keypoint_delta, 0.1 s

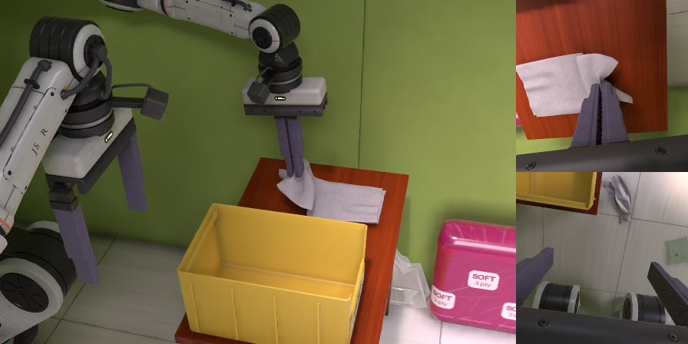R -213 554 634, 0 100 0, -28 0 -96, 128. L 26 685 939, 10 100 -3, -95 10 28, 3. Camera 1107, -3 59 81, 100 6 0

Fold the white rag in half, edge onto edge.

R500500500 L513473493517499494508498496
